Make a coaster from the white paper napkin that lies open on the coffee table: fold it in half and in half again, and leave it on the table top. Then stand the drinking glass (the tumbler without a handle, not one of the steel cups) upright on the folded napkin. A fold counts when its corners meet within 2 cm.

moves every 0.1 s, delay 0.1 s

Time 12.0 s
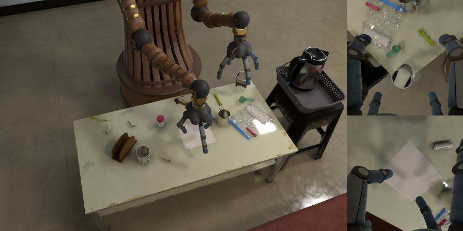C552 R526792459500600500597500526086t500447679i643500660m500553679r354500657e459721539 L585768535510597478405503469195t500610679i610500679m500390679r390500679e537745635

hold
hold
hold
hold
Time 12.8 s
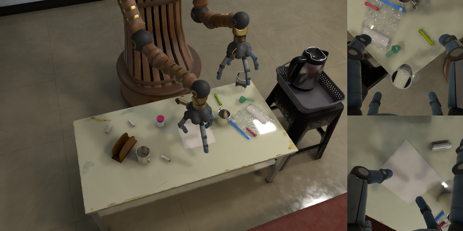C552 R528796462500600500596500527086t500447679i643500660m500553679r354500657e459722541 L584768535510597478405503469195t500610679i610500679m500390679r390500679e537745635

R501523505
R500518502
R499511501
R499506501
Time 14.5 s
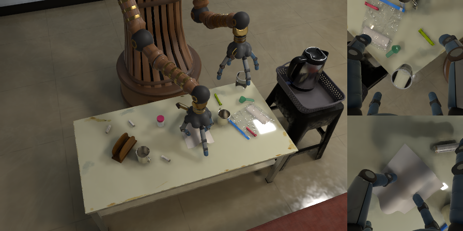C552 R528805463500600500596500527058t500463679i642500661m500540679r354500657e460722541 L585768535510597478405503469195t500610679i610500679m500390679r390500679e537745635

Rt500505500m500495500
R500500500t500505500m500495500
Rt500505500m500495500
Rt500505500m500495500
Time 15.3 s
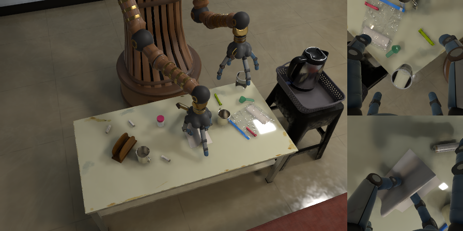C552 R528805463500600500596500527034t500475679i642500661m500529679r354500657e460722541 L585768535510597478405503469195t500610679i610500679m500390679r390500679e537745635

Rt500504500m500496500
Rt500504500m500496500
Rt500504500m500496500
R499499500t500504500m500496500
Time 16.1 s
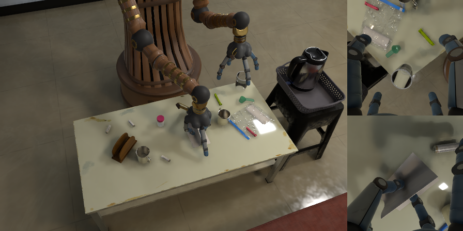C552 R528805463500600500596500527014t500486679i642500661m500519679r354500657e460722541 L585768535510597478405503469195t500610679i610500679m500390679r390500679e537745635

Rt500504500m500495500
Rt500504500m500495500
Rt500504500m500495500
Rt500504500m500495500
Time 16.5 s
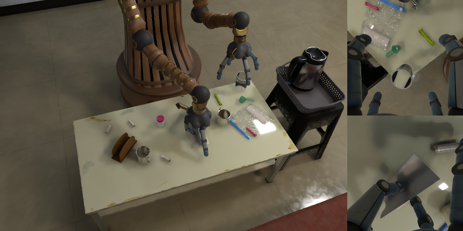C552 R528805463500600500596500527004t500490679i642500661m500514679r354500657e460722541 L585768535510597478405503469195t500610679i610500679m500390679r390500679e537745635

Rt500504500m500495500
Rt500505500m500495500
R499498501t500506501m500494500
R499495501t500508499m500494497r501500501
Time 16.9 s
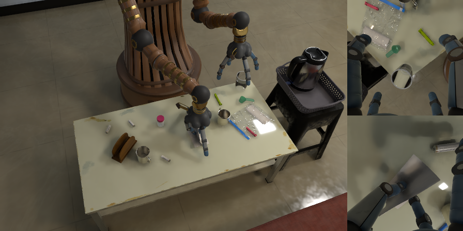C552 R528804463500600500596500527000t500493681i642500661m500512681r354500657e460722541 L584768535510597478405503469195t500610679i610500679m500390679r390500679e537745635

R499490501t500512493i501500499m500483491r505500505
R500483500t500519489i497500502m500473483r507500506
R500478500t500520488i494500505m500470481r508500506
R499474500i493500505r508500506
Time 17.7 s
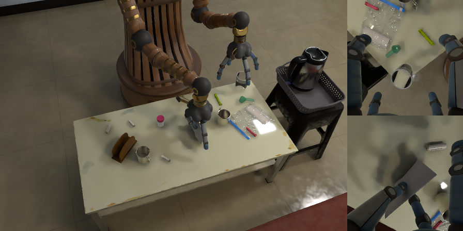C552 R528792463500600500596500527000t500494681i631500670m500512681r370500669e459723541 L585768535510597478405503469195t500610679i610500679m500390679r390500679e537745635

Rr508500505
R499499501i499500501r508500505
Ri498500501r508500504
Rr506500503
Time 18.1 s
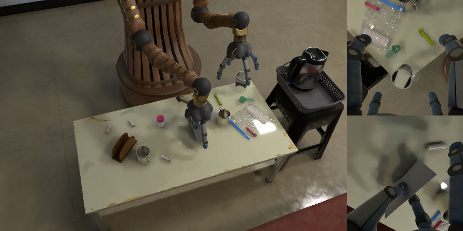C552 R528792463500600500596500527000t500494681i628500672m500512681r379500675e459723541 L585768535510597478405503469195t500610679i610500679m500390679r390500679e537745635

Ri499500500r504500502
Ri498500501r504500501
Ri497500502r503500501
R499499499501500497500i495500502
R499499498502500493500i497500502
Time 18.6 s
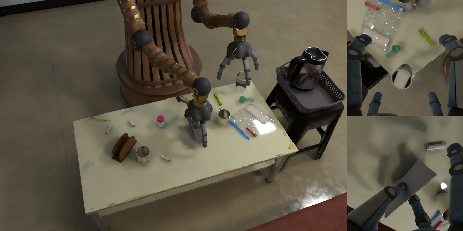C552 R528792463501600500596499527000t500494681i625500673m500512681r385500677e458723541 L585768535510597478405503469195t500610679i610500679m500390679r390500679e537745635

R498499497503500488500
R498498497504500485500i497500501
R497498497505500484500i499500500
R498499497505500483500
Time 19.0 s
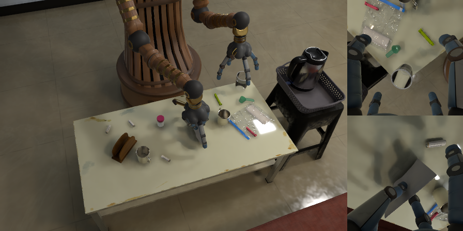C552 R528792462519598505595481526000t500494681i620500676m500512681r385500677e453725543 L584768535510597478405503469195t500610679i610500679m500390679r390500679e537745635

R498499496505500482500i498500501
R498499496505500482500
R498499496505500482500
R498499496505500481500i498500501
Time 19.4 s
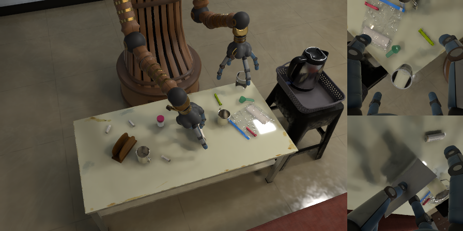C552 R529792460543589512586455524000t500494681i619500676m500512681r385500677e448727543 L584768535510597478405503469195t500610679i610500679m500390679r390500679e537745635

R497499496505500482500
R498500497505500483500
R498500497505500483500i499500500
R498500496505501483500
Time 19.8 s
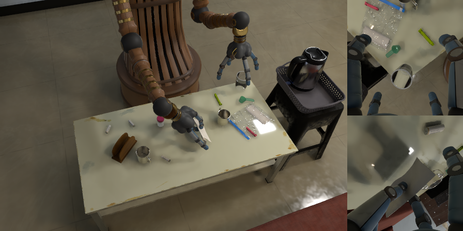C552 R529791459565574519571433520000t500494681i618500677m500513682r385500677e445727542 L584768535510597478405503469195t500610679i610500679m500390679r390500679e537745635

R499499497504501486500i499500500
R499499498503500489500i499500500
R494505497501500493500
R487512497
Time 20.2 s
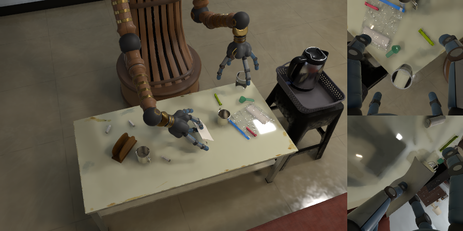C552 R529791457578559522557419516000t500494681i616500677m500513682r385500677e444726539 L584768535510597478405503469195t500610679i610500679m500390679r390500679e537745635

R483515497
R482515496
R482515495
R482514495
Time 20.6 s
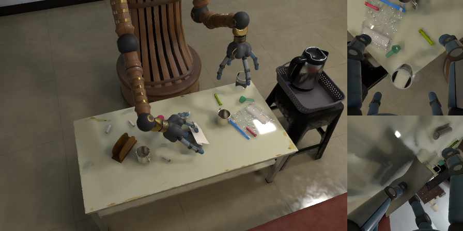C552 R522798456578558522556419516000t500494681i616500677m500513682r385500677e442724536 L584768535510597478405503469195t500610679i610500679m500390679r390500679e537745635

R482511496
R485508497500500501500
R491503498498500507500
R498499500496500514500
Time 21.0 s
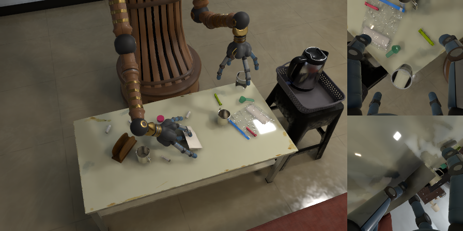C552 R515803453578559522557419516000t500494681i616500677m500513682r385500677e440723534 L584768535510597478405503469195t500610679i610500679m500390679r390500679e537745635

R502497502495500517500t500515491i505500498m500475485r494500497
R502498501495500518500t500508494i518500490m500484491r484500491
R501498500495500518500t500493499i522500487m500498496r474500484
R501498501495500518500t500498498i525500483m500494497r479500487
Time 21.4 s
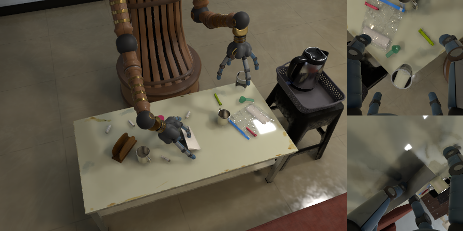C552 R514803453560578517575438521000t500493681i626500672m500512681r376500672e442726539 L584768535510597478405503469195t500610679i610500679m500390679r390500679e537745635

R501498501495500518500t500494498m500500498r487500491
R501499500494500518500t500498498m500500499r492500493
R501499501494499518500t500493497m500506499
R501499501495500518500t500498499m500503500
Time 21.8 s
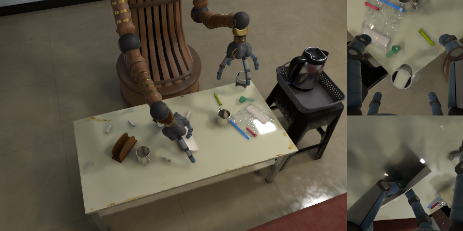C552 R514803453537592510589462525003t500488678i646500658m500510678r357500660e445726540 L584768535510597478405503469195t500610679i610500679m500390679r390500679e537745635

R502499500495500518500t500496501m500506501
R501501501495500518500t500497502m500505501
R501501501495500516500
R501500501496500514500
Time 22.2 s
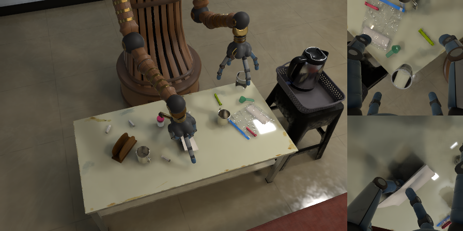C552 R513804453511599503596488526014t500483679i646500658m500516679r354500657e451724539 L584768535510597478405503469195t500610679i610500679m500390679r390500679e537745635

R498500500497500510500t500494500m500507500
R495499499t500499500m500502500
R493500499t500494500m500506500
R493499499t500491500m500510500
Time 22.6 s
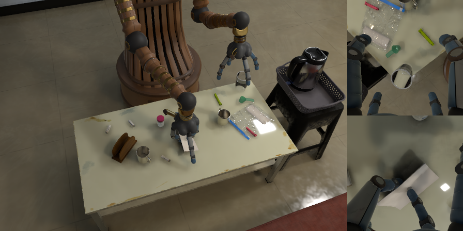C552 R512804452500600500596500527022t500479679i646500658m500521679r354500657e452723538 L584768535510597478405503469195t500610679i610500679m500390679r390500679e537745635

R495493499t500490500
R498486500
R499479500
R499475501
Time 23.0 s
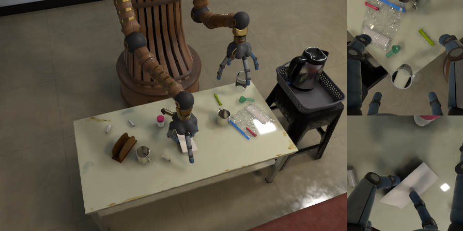C552 R510800452500600500596500527041t500469679i646500658m500530679r354500657e451724538 L584768535510597478405503469195t500610679i610500679m500390679r390500679e537745635

R499479501500498500500
R500487501501496500500t500499499m500501500
R501493501501492500500t500499500
R502495500500487500500m500502500
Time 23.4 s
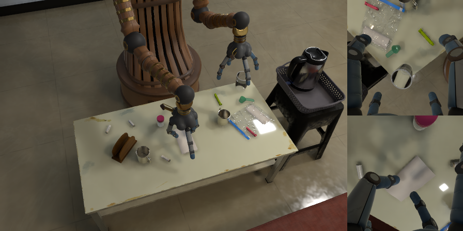C552 R510793452500600500595500531043t500469679i646500658m500531679r354500657e450723538 L584768535510597478405503469195t500610679i610500679m500390679r390500679e537745635

R501496501500484500500t500499500
R501497501500483500500t500498500m500502500
R502497501500483500500m500502500
R502497501500482500500t500498500
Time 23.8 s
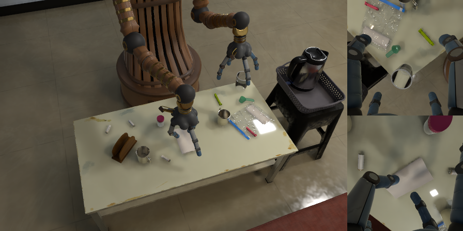C552 R511792453500600500585500553046t500467679i646500658m500533679r354500657e450723537 L584768535510597478405503469195t500610679i610500679m500390679r390500679e537745635

R502498501500482500500m500502500
R502498501500483500500t500498500m500502500
R501498501500483500500
R501498501500482500500t500498500m500502500
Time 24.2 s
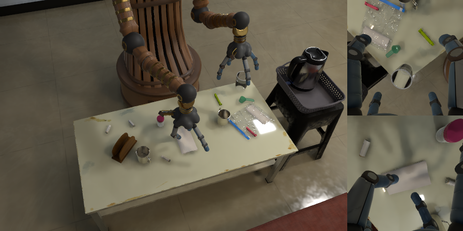C552 R512791453500600500567500574050t500465679i646500658m500535679r354500657e449722536 L584768535510597478405503469195t500610679i610500679m500390679r390500679e537745635

R501498501500482500500
R501499501500483499500t500499500m500502500
R502499501500483499500t500499500
R502498501500483500500t500498500m500502500
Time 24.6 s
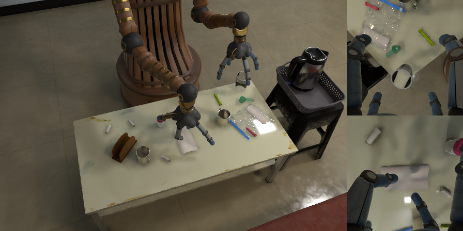C552 R513791453500600500545500589054t500463679i646500658m500537679r354500657e448722535 L584768535510597478405503469195t500610679i610500679m500390679r390500679e537745635

R501497501500483500500
R501498501500483500500m500502500
R502498501500483500500t500499500
R502498501500482500500t500498500m500502500
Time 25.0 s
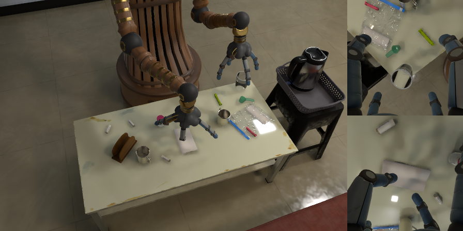C552 R514790453500600500519500598057t500462679i646500658m500538679r354500657e447721533 L584768535510597478405503469195t500610679i610500679m500390679r390500679e537745635

R502498501500482500500
R502498501500483500500
R501498501500483499500t500498500m500502500
R501498501500483499500t500499500
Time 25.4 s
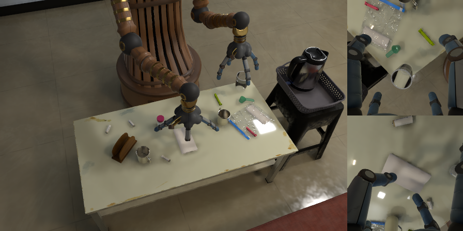C552 R515790453500600500492500600061t500460679i646500658m500540679r354500657e446720532 L584768535510597478405503469195t500610679i610500679m500390679r390500679e537745635

R501498502500486500500
R501498501500490500500
R500499501500495500500
hold
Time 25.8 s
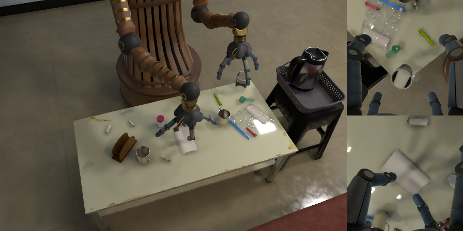C552 R515789453500600500473500596063t500459679i646500658m500541679r354500657e446720531 L584768535510597478405503469195t500610679i610500679m500390679r390500679e537745635

hold
hold
R496505499500499500500
R493513498500498500500
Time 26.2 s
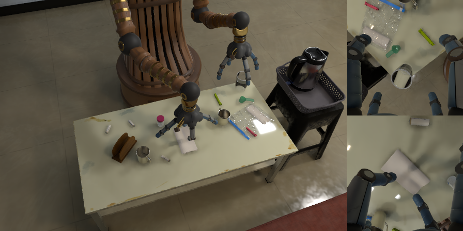C552 R515790453500600500472500596063t500459679i646500658m500541679r354500657e446720531 L584768535510597478405503469195t500610679i610500679m500390679r390500679e537745635

R493521499
R496525500
R498521501
R499514501499499499500
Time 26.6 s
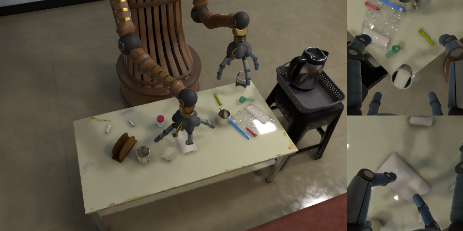C552 R513800453500600501471499596063t500459679i646500658m500541679r354500657e446720532 L584768535510597478405503469195t500610679i610500679m500390679r390500679e537745635

R499509501
R499508500500500500500
R500506500
R500504500
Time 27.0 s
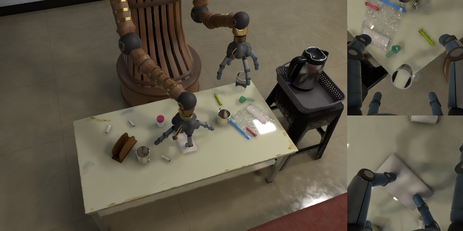C552 R513804453500600501471499596063t500459679i646500658m500541679r354500657e446720532 L584768535510597478405503469195t500610679i610500679m500390679r390500679e537745635

hold
hold
Rt500499500
Rt500505500m500495500
hold
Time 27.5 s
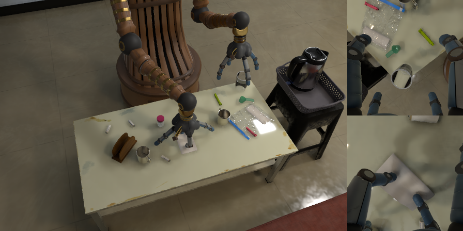C552 R513805453500600500471500596062t500460679i646500658m500541679r354500657e446720532 L584768535510597478405503469195t500610679i610500679m500390679r390500679e537745635

hold
Rt500505500m500495500
Rt500504500m500495500
Rt500504500
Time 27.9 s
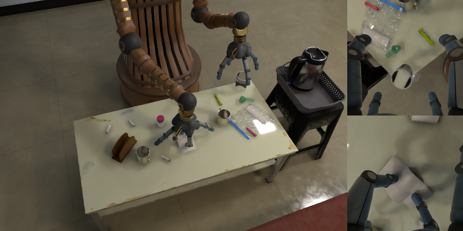C552 R513805453500600500471500596049t500467679i646500658m500535679r354500657e446720532 L584768535510597478405503469195t500610679i610500679m500390679r390500679e537745635

Rt500504500m500495500
Rt500504500m500495500
R499499501t500504500
R499498501t500504500m500495500
